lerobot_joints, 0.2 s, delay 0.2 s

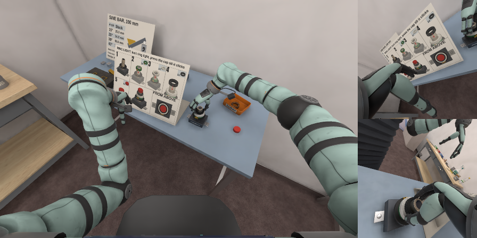R joints 69 31 -66 49 139 -86 -59, 543 -103 946, 0 0 -100, -26 97 0, 42, tips 12 12 105, 18 66 105, 3 66 106. L joints 28 -8 6 129 56 -156 62, 432 193 1064, 0 0 -100, -100 0 0, 81, tips 13 10 103, 18 -89 104, 3 -90 105. Torso joints 340. Base. Head 0 50. Camera 91 -1 1463, 61 0 -79, 0 -100 0
{"right_j1.pos": 69.3, "right_j2.pos": 31.2, "right_j3.pos": -66.2, "right_j4.pos": 49.5, "right_j5.pos": 139.0, "right_j6.pos": -86.0, "right_j7.pos": -59.1, "right_grip.pos": 52, "right_thumb_x.pos": 12.5, "right_thumb_y.pos": 11.6, "right_thumb_z.pos": 104.5, "right_index_x.pos": 17.5, "right_index_y.pos": 65.6, "right_index_z.pos": 105.4, "right_middle_x.pos": 3.0, "right_middle_y.pos": 66.0, "right_middle_z.pos": 105.6, "left_j1.pos": 28.4, "left_j2.pos": -7.6, "left_j3.pos": 6.0, "left_j4.pos": 129.4, "left_j5.pos": 56.4, "left_j6.pos": -156.2, "left_j7.pos": 62.4, "left_grip.pos": 100, "left_thumb_x.pos": 12.7, "left_thumb_y.pos": 10.3, "left_thumb_z.pos": 103.3, "left_index_x.pos": 17.8, "left_index_y.pos": -89.0, "left_index_z.pos": 104.3, "left_middle_x.pos": 3.4, "left_middle_y.pos": -89.5, "left_middle_z.pos": 105.2, "t1.pos": 339.7, "forward.pos": 0.0, "left.pos": 0.0, "turn_left.pos": 0.0, "pan.pos": -0.1, "tilt.pos": 50.0}

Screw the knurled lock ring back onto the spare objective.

{"right_j1.pos": 69.3, "right_j2.pos": 31.2, "right_j3.pos": -66.2, "right_j4.pos": 49.5, "right_j5.pos": 139.0, "right_j6.pos": -86.0, "right_j7.pos": -59.1, "right_grip.pos": 28, "right_thumb_x.pos": 13.9, "right_thumb_y.pos": 30.5, "right_thumb_z.pos": 101.0, "right_index_x.pos": 17.6, "right_index_y.pos": 53.6, "right_index_z.pos": 103.5, "right_middle_x.pos": 4.0, "right_middle_y.pos": 59.6, "right_middle_z.pos": 104.1, "left_j1.pos": 28.4, "left_j2.pos": -7.6, "left_j3.pos": 6.0, "left_j4.pos": 129.4, "left_j5.pos": 56.4, "left_j6.pos": -156.2, "left_j7.pos": 62.4, "left_grip.pos": 100, "left_thumb_x.pos": 12.7, "left_thumb_y.pos": 10.3, "left_thumb_z.pos": 103.3, "left_index_x.pos": 17.8, "left_index_y.pos": -89.0, "left_index_z.pos": 104.3, "left_middle_x.pos": 3.4, "left_middle_y.pos": -89.5, "left_middle_z.pos": 105.2, "t1.pos": 339.7, "forward.pos": 0.0, "left.pos": 0.0, "turn_left.pos": 0.0, "pan.pos": -0.1, "tilt.pos": 50.0}
